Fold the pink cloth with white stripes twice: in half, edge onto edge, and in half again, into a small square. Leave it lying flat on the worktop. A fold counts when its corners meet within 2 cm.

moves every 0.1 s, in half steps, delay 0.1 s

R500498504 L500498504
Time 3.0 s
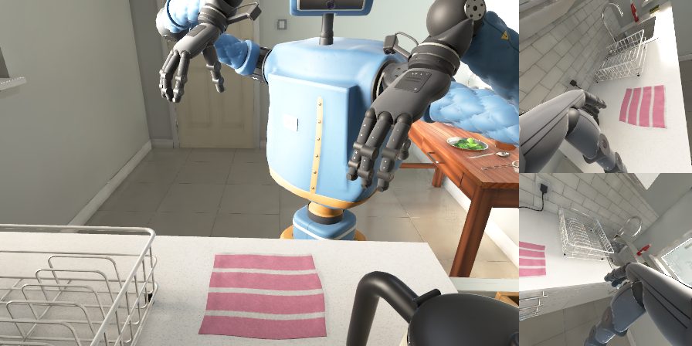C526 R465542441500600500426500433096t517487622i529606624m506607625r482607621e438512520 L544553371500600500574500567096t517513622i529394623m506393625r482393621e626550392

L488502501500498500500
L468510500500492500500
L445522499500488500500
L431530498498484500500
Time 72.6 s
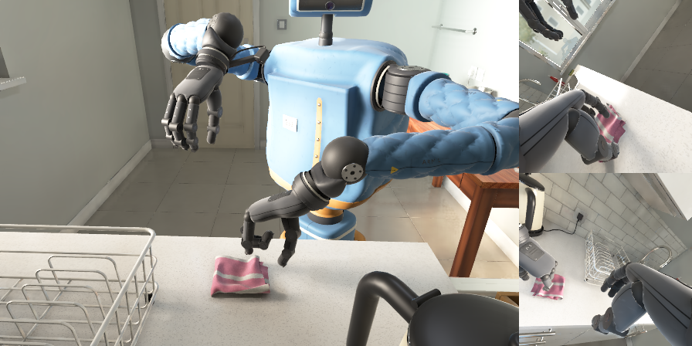C526 R471558408497599488450488414044t517516624i526577625m506578625r485578621e445524503 L502598375485598486595510471029t517485623i526421625m506456575r487460567e607548384

L567506486513500527500
L551508490509498521500
L530506494506498513500
L512500499503500506500
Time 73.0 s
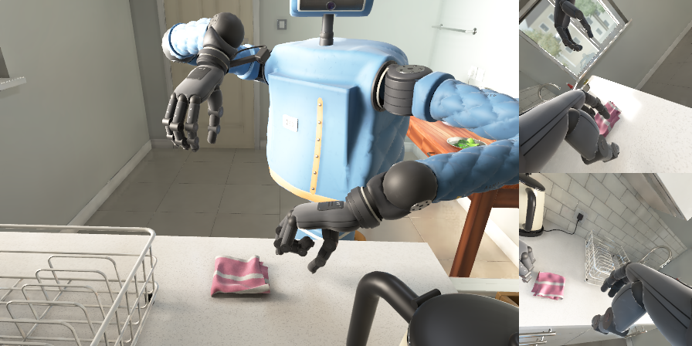C526 R471558408497599488450488414044t517516624i526577625m506578625r485578621e445524503 L515599372467594495591531474028t517485623i526424625m506456575r487460567e624550391

hold
hold
hold
L490492513493498493500t500496500i500504500
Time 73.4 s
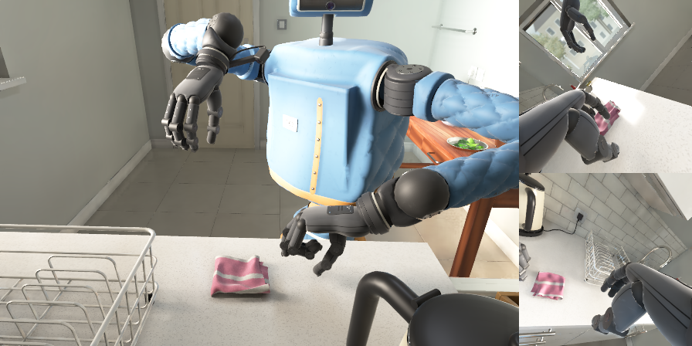C526 R471558408497599489450488414044t517516624i526577625m506578625r485578621e445525503 L517599372464593496591534474028t517485623i526424625m506456575r487460567e626550391

L475488523486494486500
L462484533481490480500i500504500e461480481
L456482536479488478500t500497500i500503500e447476476
L450480536475486477500t500497500
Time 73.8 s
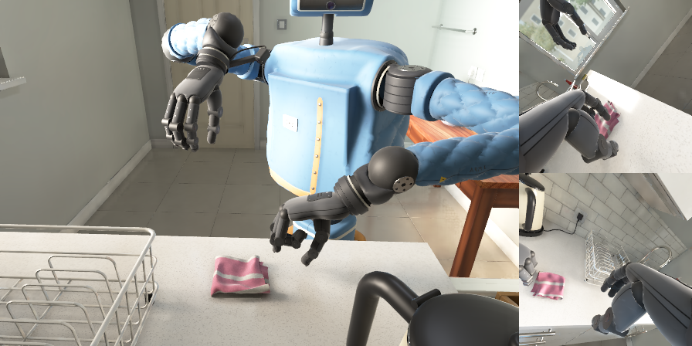C526 R471558408497599489450488414044t517516624i526577625m506578625r485578621e445524503 L511597376476596484595520476022t517481623i526428625m506456575r487460567e621548389

L448486537475486475500t500499500i500502500
L446488535475486475500t500492499i499508499m500500498r500500498
L446494535475486475500t500500501i500500501m500500501r500501500
L448504533475486477500t500494499i499505499m500500499r500500499
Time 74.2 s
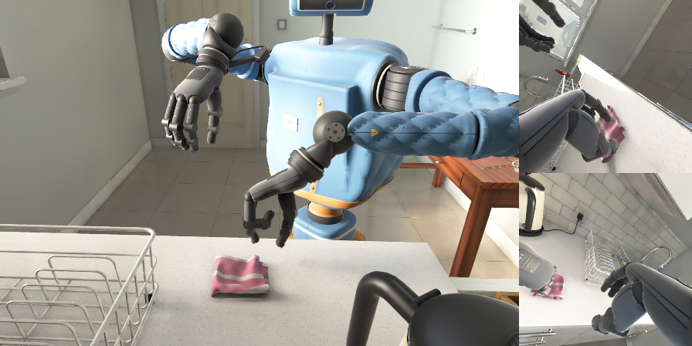C526 R471558408497599489450488414044t517516624i526577625m506578625r485578621e445524503 L500595383497594465599498484015t517476623i525433624m506456574r487460566e604544383

L449512526475486477500t500502501i500496501m500500501r500500501
L460520517479488478500t500501500e400490502
L473524509484490482500e420492508
L486522504486494488500i500499500
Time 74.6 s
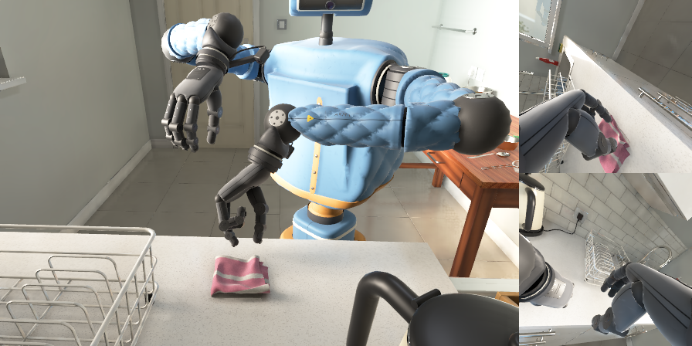C526 R471558408497599489450488414044t517516624i526577625m506578625r485578621e445524503 L491599386516586451598479496017t517477624i526430625m506456575r487460567e581542382

L494516503491496493500
L500508500496498497500
hold
hold
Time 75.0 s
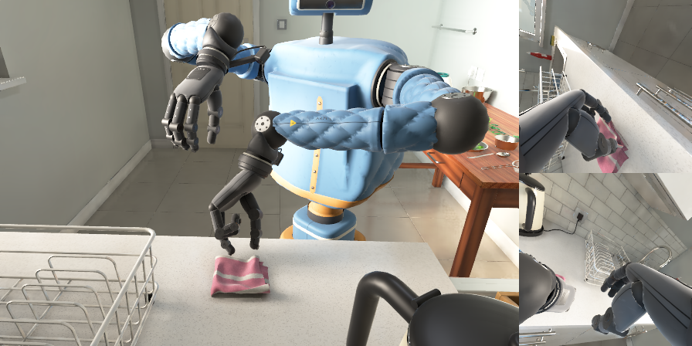C526 R471558408497599489450488414044t517516624i526577625m506578625r485578621e445524503 L490602386522582447597474500017t517477623i526430625m506456575r487460567e573542383

L500498504
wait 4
L502498502
hold
hold
hold
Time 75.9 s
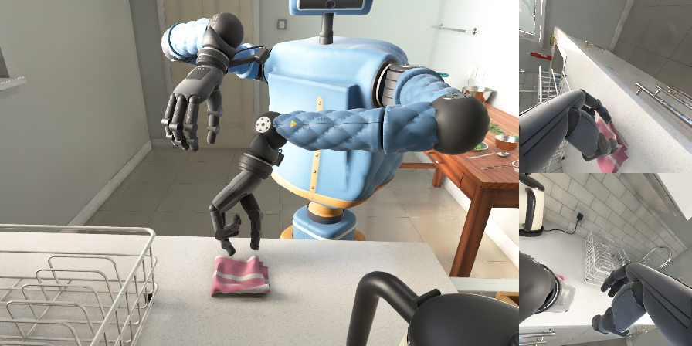C526 R471558408497599488450488414044t517516624i526577625m506578625r485578621e445524503 L490602386522582447597474500017t517477623i526430625m506456575r487460567e574542383

L498500500500498498500
L498502498500496496500
L498502496500494496500
L499500492500494500500
L501498494499494510500
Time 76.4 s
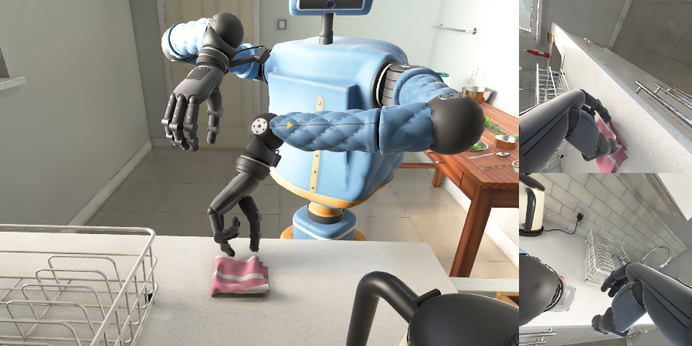C526 R471558408497599488450488414044t517516624i526577625m506578625r485578621e445524503 L489603385525581448596472503017t517477623i526430625m506456575r487460567e572542383

L505500495498494518500
L508502497499498524500
L508502497498502531500
L508504499498502534500
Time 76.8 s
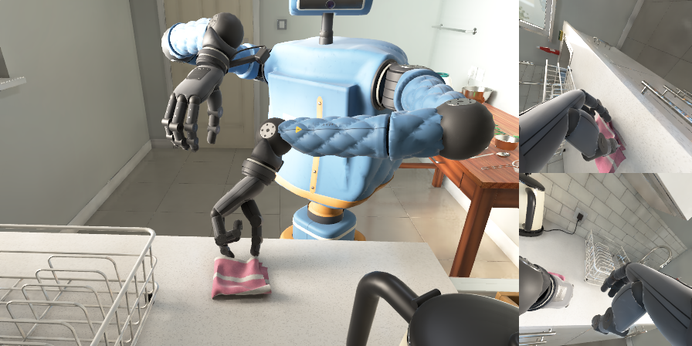C526 R471558408497599488450488414044t517516624i526577625m506578625r485578621e445524503 L490604383517584448598484506017t517477623i526430625m506456575r487460567e577544382

L508504503498502532500
L506504503497502529500
L504504503499502522500
L502502504499502512500
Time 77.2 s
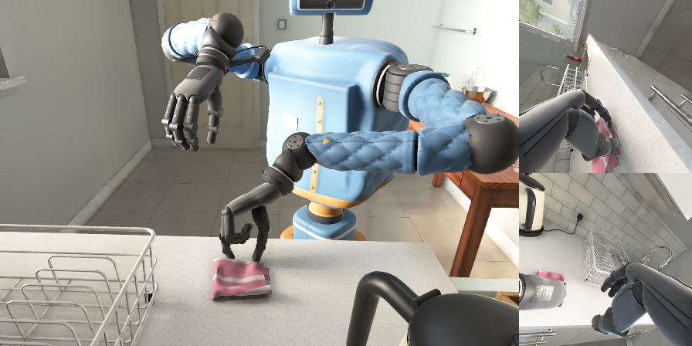C526 R471558408497599488450488414044t517516624i526577625m506578625r485578621e445524503 L491605383496584446600508505018t517477623i526430625m506456575r487460567e588550382

hold
hold
L502502500500500504500
L502502500501500506500
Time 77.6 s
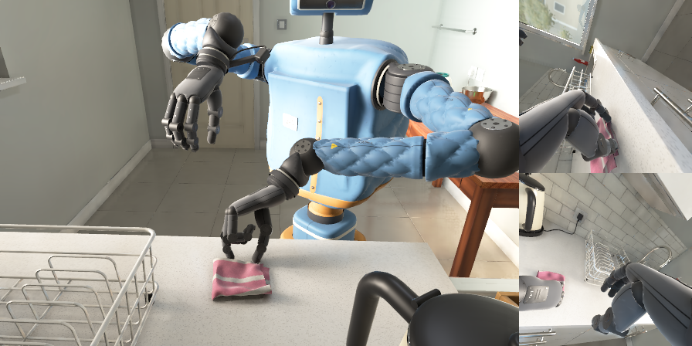C526 R471558408497599488450488414044t517516624i526577625m506578625r485578621e445524503 L491605383491584446599513504018t516478623i526430625m506456575r487460567e591552382

L502502502500500504500
Lt502501501
hold
Lt503501501
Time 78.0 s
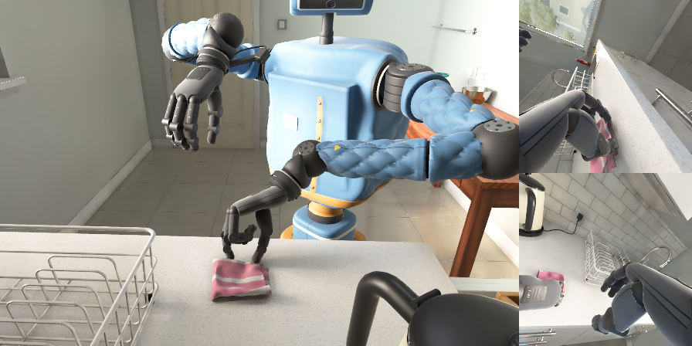C526 R471558408497599488450488414044t517516624i526577625m506578625r485578621e445524503 L491605383488584446599517504017t515477624i526430625m506456575r487460567e592552382

L500498502500500500500
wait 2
Lt503500500
L500496504
hold
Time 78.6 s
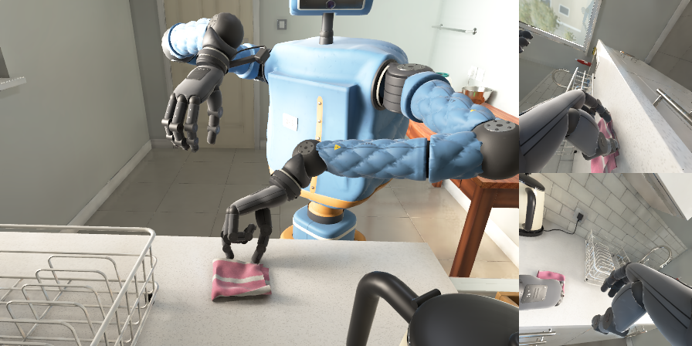C526 R471558408497599489450488414044t517516624i526577625m506578625r485578621e445524503 L491605383488583446599517503018t517478624i526430625m506456575r487460567e592552382

L500498502
hold
L500496502t500500499
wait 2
Lt499500500
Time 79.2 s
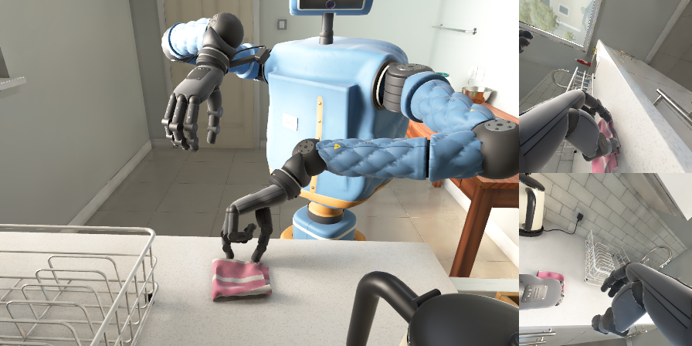C526 R471558408497599488450488414044t517516624i526577625m506578625r485578621e445524503 L491605383488584447599517504018t518477623i526430625m506456575r487460567e592552382

L500498504
Lt499505501i501495500
Lt499511501i501489500
Lt499513500
Lt500511500i501493500
Lt500508499
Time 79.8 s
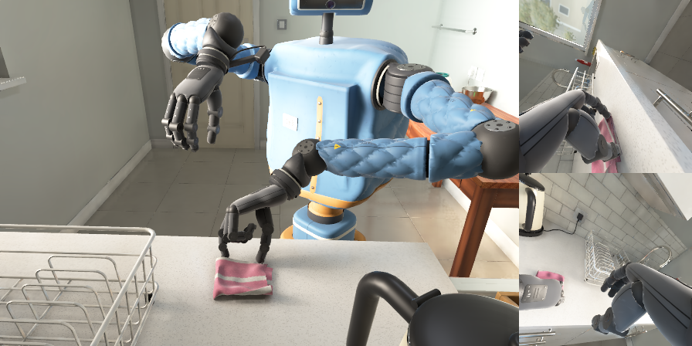C526 R471558408497599488450488414044t517516624i526577625m506578625r485578621e445524503 L491605383488584446599517504032t516487624i527420625m506456575r487460567e592552382

hold
Lt501503500
hold
Lt502500500
Lt501497500i500503500
Lt501492500i499507499m500500498r500500498
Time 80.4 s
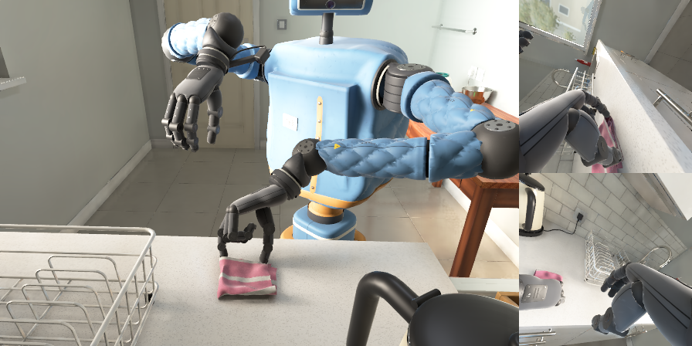C526 R471558408497599488450488414044t517516624i526577625m506578625r485578621e445524503 L491605383488584446599516504039t516493623i527418625m506456575r487460567e592552382

Lt501490500i499509499m500500497r500500497
Li500506499
Lt501503500i501494500m500500502r500500502
Li501492501
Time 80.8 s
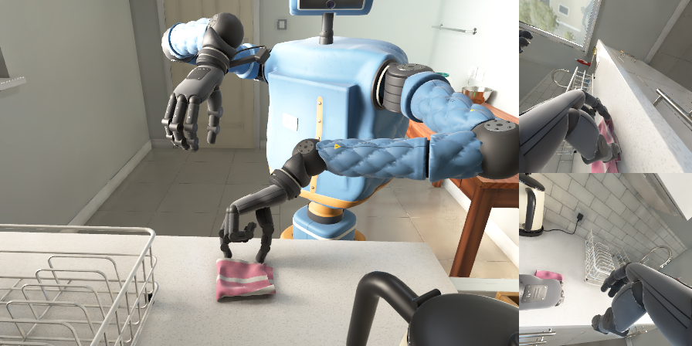C526 R471558408497599489450488414044t517516624i526577625m506578625r485578621e445524503 L491605383488584447599516504026t517484623i526427624m506456572r487460564e592552382

Lt500507501
Lt500505500
hold
L502500502500498504500
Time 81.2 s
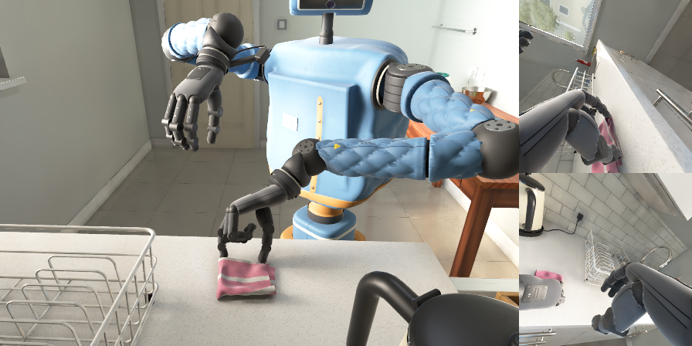C526 R471558408497599488450488414044t517516624i526577625m506578625r485578621e445524503 L491605383488584447599516504036t516490624i527419625m506456575r487460567e592552382

L504502500500492514500t501502500
L506504499498490516500
L504506500499494510500t503501501
Lt503501501
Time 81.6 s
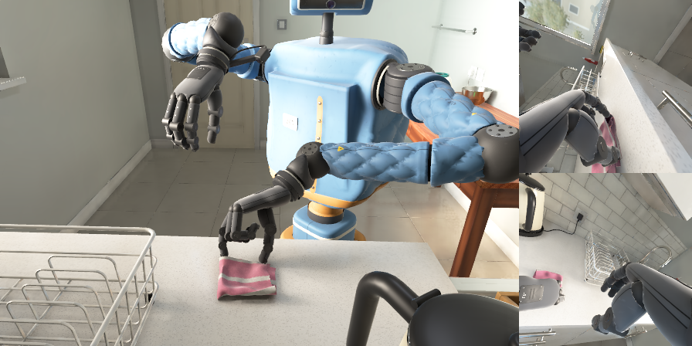C526 R471557408497599488450488414044t517516624i526577625m506578625r485578621e445524503 L491604383484582445597525508036t514490623i527419625m506456575r487460567e594554382

Lt504501501
hold
Li499509500
Li499507500
Li499507500
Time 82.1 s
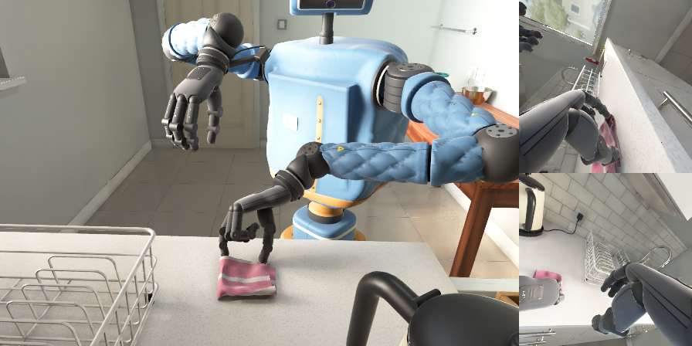C526 R471558408497599488450488414044t517516624i526577625m506578625r485578621e445524503 L491604383484582445597525508034t514490624i526423625m506456575r487460567e594555382

Lt505500500i500507500
Li500507500
Li499507499
Li499507499
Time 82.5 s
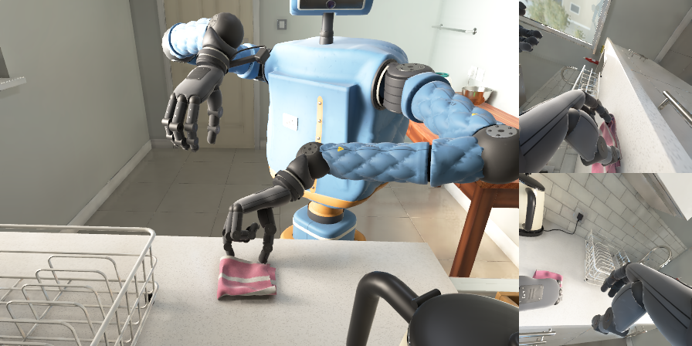C526 R471558408497599488450488414044t517516624i526577625m506578625r485578621e445524503 L491604383484582445597525508030t515490623i525431625m506456575r487460567e594555382

hold
hold
hold
hold
L500510498501494494500
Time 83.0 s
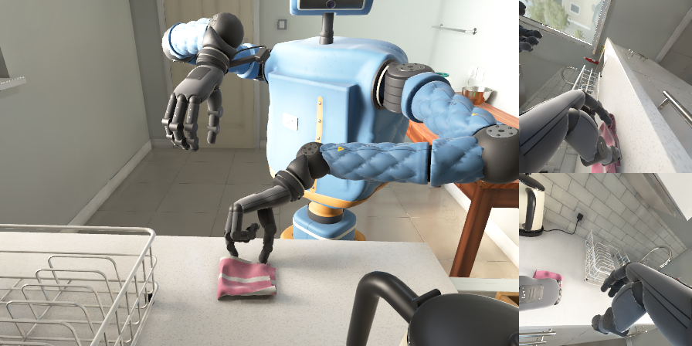C526 R471558408497599488450488414044t517516624i526577625m506578625r485578621e445524503 L491604383484582445597525508027t515490623i525437624m506456575r487460567e594555382

L498514496504490485500
L496514497504488479500
L498516496504488481500
L500512498503492490500
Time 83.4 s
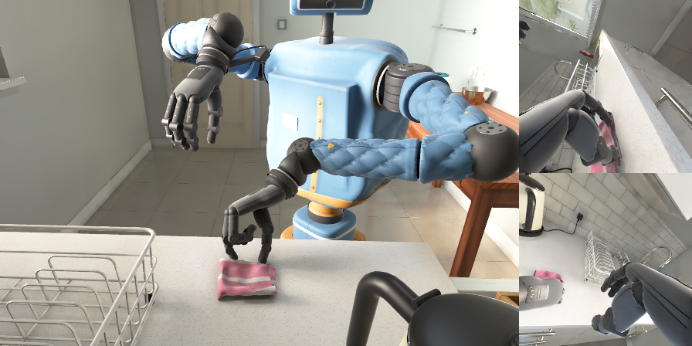C526 R471558408497599488450488414044t517516624i526577625m506578625r485578621e445524503 L491605382496584446598514515026t515489623i525437624m506456575r487460567e588553382

hold
hold
hold
Li501493501
Li501493500
